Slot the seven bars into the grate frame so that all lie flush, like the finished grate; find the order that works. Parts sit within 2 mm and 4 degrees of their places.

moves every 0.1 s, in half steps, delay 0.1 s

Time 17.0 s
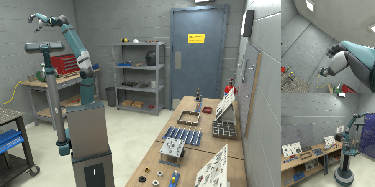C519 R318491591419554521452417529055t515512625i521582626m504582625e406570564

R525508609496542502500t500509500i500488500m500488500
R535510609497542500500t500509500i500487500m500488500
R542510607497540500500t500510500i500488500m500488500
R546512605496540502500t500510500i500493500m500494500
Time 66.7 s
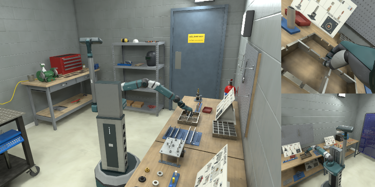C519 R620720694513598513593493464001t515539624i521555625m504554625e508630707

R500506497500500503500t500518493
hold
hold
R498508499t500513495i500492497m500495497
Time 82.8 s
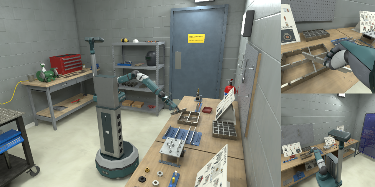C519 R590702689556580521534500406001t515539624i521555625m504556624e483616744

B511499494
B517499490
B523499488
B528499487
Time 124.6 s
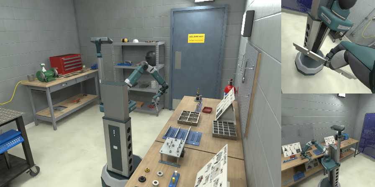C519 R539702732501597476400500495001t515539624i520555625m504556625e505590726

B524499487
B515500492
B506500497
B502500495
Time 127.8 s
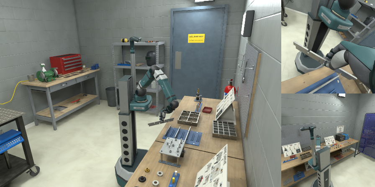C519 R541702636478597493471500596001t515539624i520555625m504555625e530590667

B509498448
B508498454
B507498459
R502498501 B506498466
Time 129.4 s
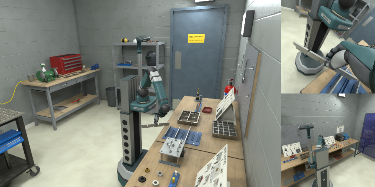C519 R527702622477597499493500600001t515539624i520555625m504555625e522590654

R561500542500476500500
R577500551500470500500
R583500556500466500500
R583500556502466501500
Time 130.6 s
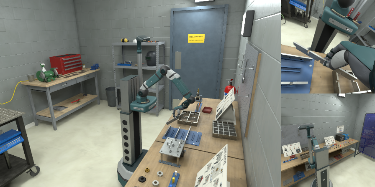C519 R580704656481597484432499573001t515539624i520555625m504555625e554593677

R584502554500476500500
R584502554500476500500
R586502553500478500500
R584502551500480500500
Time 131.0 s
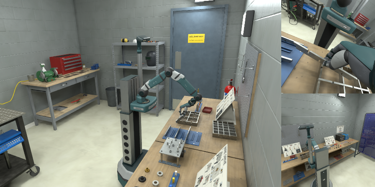C519 R599705669484597480419498559001t515539624i520555625m504555625e564600685

R586502553501480498500i500490496m500494496
R586502553501482498500
R584500551500484500500
R578500549500486500500
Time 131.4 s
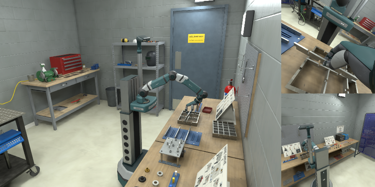C519 R618705680486597478412498547001t515539624i521555625m504555624e574611693

R563502540500490500500
R545502527500492497500
R523500513
hold
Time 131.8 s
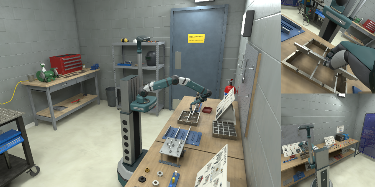C519 R630706688488597477408498540001t515539624i521555625m504555624e581623699

R500496497500500500500
hold
hold
hold
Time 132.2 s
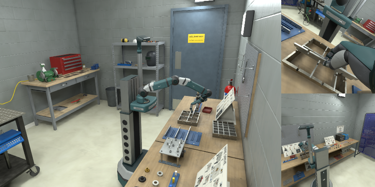C519 R630706688488597477408498540001t515539624i521555625m504555624e582624699

hold
hold
hold
hold
R498500496502498497500
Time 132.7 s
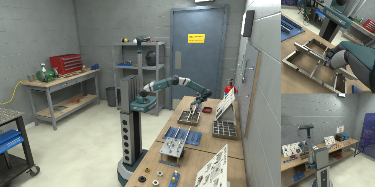C519 R630706688488597477408498540001t515539624i521555625m504555624e582624699

R495504494504496495500
R494508495
R497508498501498498500
R498506499
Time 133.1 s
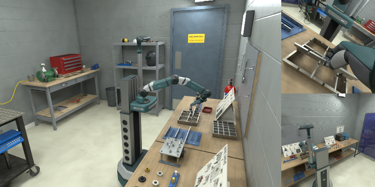C519 R630708687491597479408500538001t515539624i521555625m504555624e581622699

hold
hold
hold
hold
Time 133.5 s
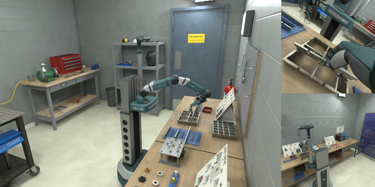C519 R630708687491597479408500538001t515539624i521555625m504555624e581622699

R500496500502498501500
R500498500t502515494m501495498
R500502500
R500504500
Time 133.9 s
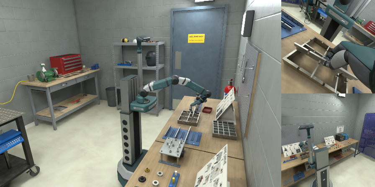C519 R630708687491598480407499537001t515539624i521555625m504555625e581623699

hold
R499500502
R497500500
R500500500
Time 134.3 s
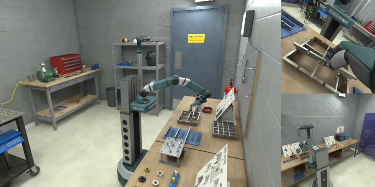C519 R630709687491598480407499537001t515539624i521555625m505555625e581623699

R503500500
R500502500
R496500502
R497500500
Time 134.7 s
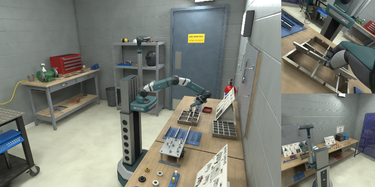C519 R630710687491598480407499537001t515539624i521555625m505555625e581624699

R500500500
hold
hold
hold
hold
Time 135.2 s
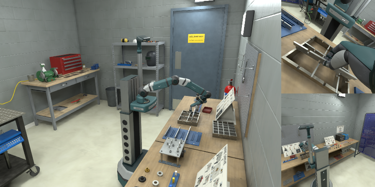C519 R629710687491598480407499537001t515539624i521555625m505555625e581624699

R497496500
R496496502
R496498502
R496500502
hold
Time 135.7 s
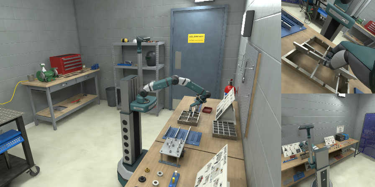C519 R629710688491597480407499537001t515539624i521555625m505555625e581623699

R497498500
R498500499
R504500498
R508500496
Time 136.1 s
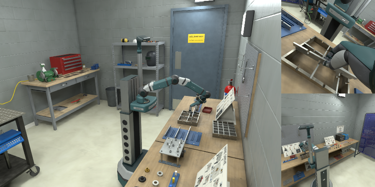C519 R628711688491598480407499537001t515539624i521555625m505555625e581622699

hold
hold
hold
R500498503
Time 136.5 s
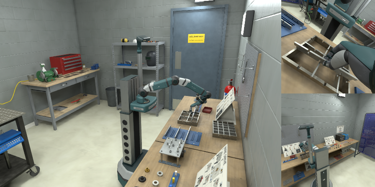C519 R630711687491598480407499537001t515539624i521555625m505555625e582624698

R502502504499502502500
R500506503
R502508501
R502508501
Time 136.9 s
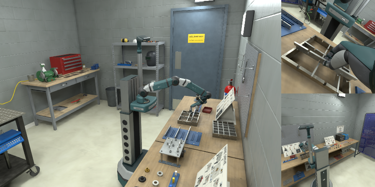C519 R630712687490597479408498538001t515539624i521555625m505555625e582625699

R500506503500500500500
R500506503
R500506503
R500506503
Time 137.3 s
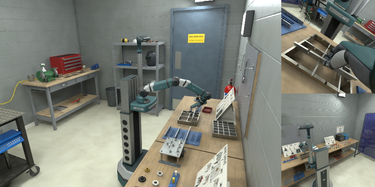C519 R630714688490597479407498538001t516539624i521555625m505555625e583627699

R500506503
hold
R500500500
hold
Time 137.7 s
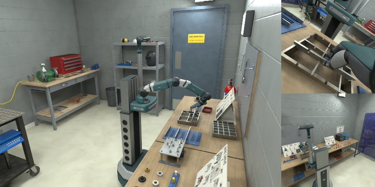C519 R630715688490597479407498538001t515539624i521555625m505555625e583628699

hold
R500496500498500499500
hold
R500498503500500497500
R502500504
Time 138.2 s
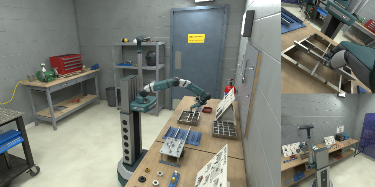C519 R630715688490597478408499538001t515539624i521555625m505555625e583627699

R500504503
R500506500
hold
hold
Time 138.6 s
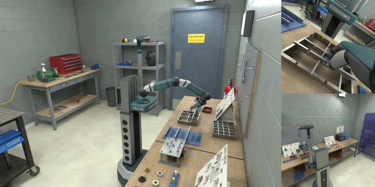C519 R630716689491597478408500538001t516539624i521555625m505555625e583628700

hold
R500498500499500502500
R498500499500500503500
R498502499
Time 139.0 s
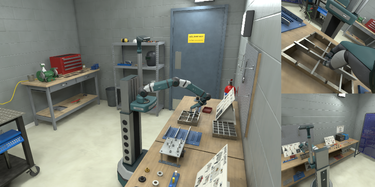C519 R630717689490597478408499538001t516539624i521555625m505555625e583628700

R500504497
R500504500
R500506500
R500508500
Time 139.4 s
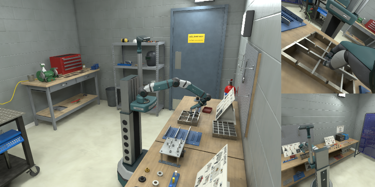C519 R630718689490597478408499538001t515539624i521555625m505555625e583629699

R502508501499502502500
R500508503
R500508503
R502502501500500500500
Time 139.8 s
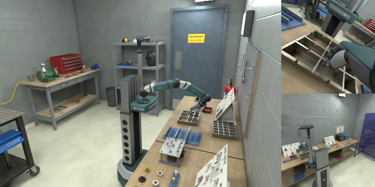C519 R630720689489597478408498539001t516539624i521555625m505555625e584631700

R500502500
R500502500
hold
R500504500t501511496i500493497m500496498
Rt500504499i500498499m500499499
Rt500499500i500501500m500501500
Rt500497500i500503500m500503500
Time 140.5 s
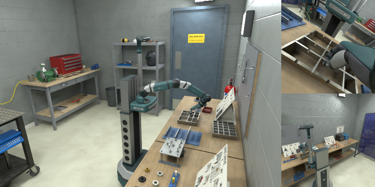C519 R630720689489597478408498539002t516538624i521555625m505556625e584632700

Rt500497500i500503500m500504500
Rm500503500
Rt500498500
Rt500498500i500501500m500501500
Ri500502500
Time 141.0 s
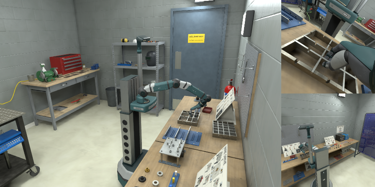C519 R630721689489597478408498539009t516535624i521559625m505560625e584632700

hold
R500496500t500499500m499501500
R500484500i500501501
R500466500498502499500
R500446500495504496500
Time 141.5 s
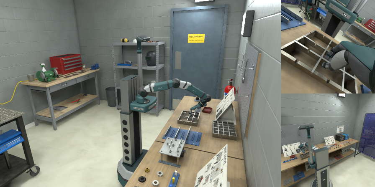C519 R631719689489597478408498539013t515533624i521561625m504561625e584631700

R497438500492510491500
R496454502486516485500
R498480503483522479500
R499494502481524478500
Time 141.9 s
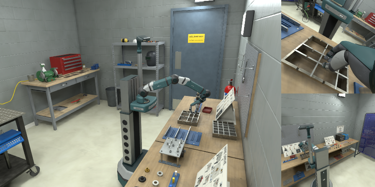C519 R630708689494596472411507545013t515533624i521561626m504561625e580620700

R497498500483526477500
R497500500485526476500
R497500500485526476500
R497500500487528478500
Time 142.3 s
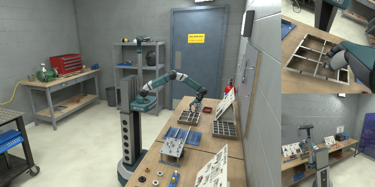C519 R630707689504591460424529559013t515533624i521561626m504561625e575610702

R498498499490528477500
R498498499490528477500
R498500499491528476500
R500500500493528477500
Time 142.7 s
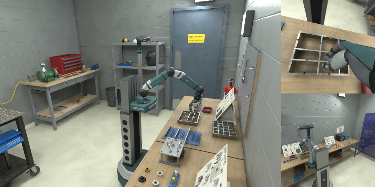C519 R630707689509586450445546569013t515533624i521561626m504561625e570602702

R500500500494530478500
R498500499495530476500
R498500499497530475500
R499498502498530476500
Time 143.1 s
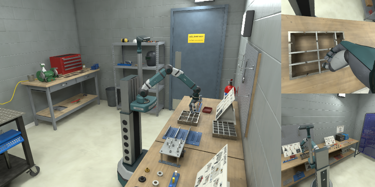C519 R630707689512581443470558576013t515533624i521561626m504561625e565596703

R499500502500530477500
R500500500500528477500
R500498500501528476500
R499498502504530475500
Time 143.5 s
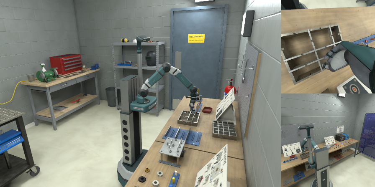C519 R630707689513579440499561579013t515533624i521561626m504561625e560591703

R499500502505530476500
R500500500505530476500
R500498500505528476500
R499498502508528476500
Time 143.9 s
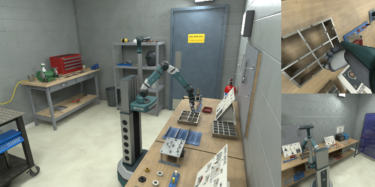C519 R630707689513578439528556578013t515533624i521561626m504561625e556588703

R499498502508528476500
R500500500511528476500
R500500500511528476500
R500500500511526476500
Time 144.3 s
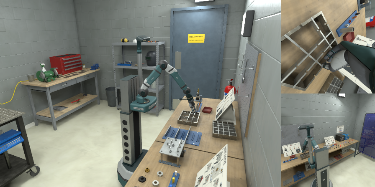C519 R630707689514579441553544572013t515533624i521561626m504561625e552585703

R498498499514526475500
R498498499514526475500
R498498499515524476500
R498500499517524475500
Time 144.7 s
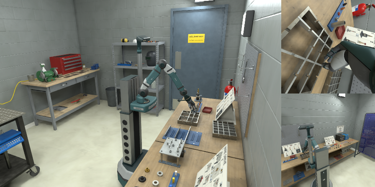C519 R630707689518582446574525563013t515533624i521561626m504561625e550583702

R498500499517524475500
R498500499513518480500
R498500499511514486500
R498500499506508492500
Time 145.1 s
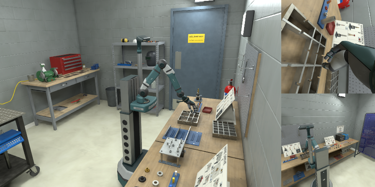C519 R630707689524584452586505551013t515533624i521561626m504561625e550583702

hold
hold
hold
B499500498
B498500493
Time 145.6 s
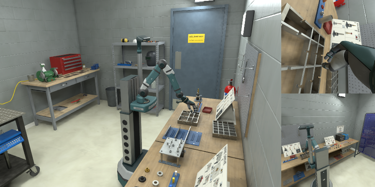C519 R630707689525585454588500548013t515533624i521561626m504561625e550583701

B496500487
B494500482
B493500477
B491500473
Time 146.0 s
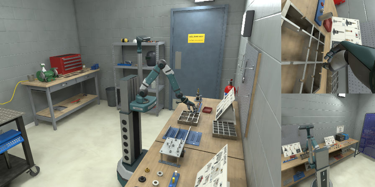C519 R628707685523585453589501545013t515533624i521561626m504561625e548583700

B489500468
B488500463
R498500499 B487501458
B485501454
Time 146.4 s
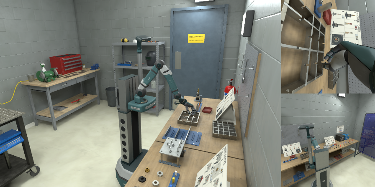C519 R621707674519585451593501537013t515533624i521561626m504561625e542583697

B483501450
B482501447
B481501442
B480501438
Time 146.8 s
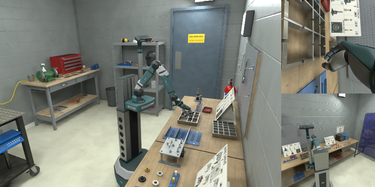C519 R607707659511585448597501522013t515533624i521561626m504561625e533583693

B479501435
R498498499 B478502432
B476502428
B475502427
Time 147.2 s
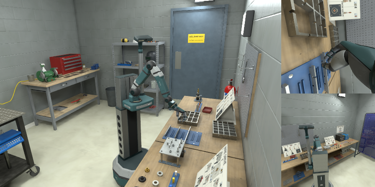C519 R586707641501585447600501503013t515533624i521561626m504561625e521583689

B475502425
B474502422
B473502420
B473502418
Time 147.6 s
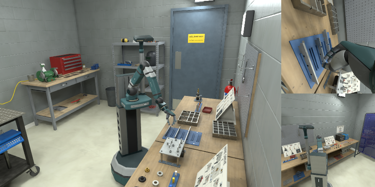C519 R558707627489585448598501480013t515533624i521561626m504561625e505583689

B473502416
B472502415
B472503414
B472503413
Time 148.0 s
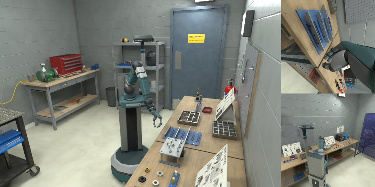C519 R524707619476585453590501456013t515533624i521561626m504561625e489583692

R498500499 B471503415
B471503416
B472503415
B472503416
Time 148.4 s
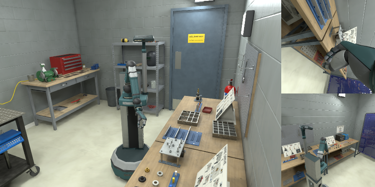C519 R488707620464585461575501434013t515533624i521561626m504561625e473583700

B472503417
B473503419
B473503420
B474502422
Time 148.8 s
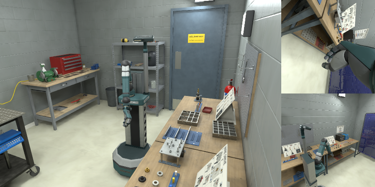C519 R454706631456585471555501417013t515533624i521561626m504561625e460583712

B475502424
R500500500 B476502425
B476502427
B477502430
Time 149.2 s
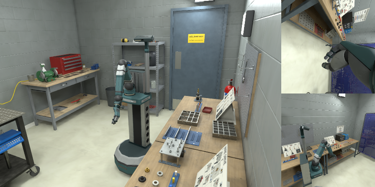C519 R426707648450585482534501406013t515533624i521561626m504561625e451583725

B478502433
R500500500 B480502437
B481502441
B482502444
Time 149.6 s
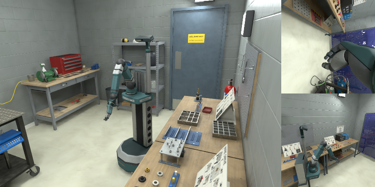C519 R406707667448585493514501401013t515533624i521561626m504561625e446583738

B483502448
R500500500 B484502452
B486502456
B487502461
